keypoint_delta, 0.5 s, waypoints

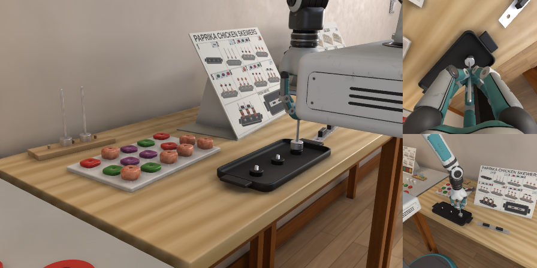R 222 232 943, 0 100 0, 68 0 -73, 0, tips 0 -8 145, 7 -2 145, 4 6 144, -6 6 145, -8 -3 145. Base. Camera 334, 0 29 96, 100 0 0

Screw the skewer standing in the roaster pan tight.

R500499500505500503498499498t500502499i498501499m498498499r501498499l502501499
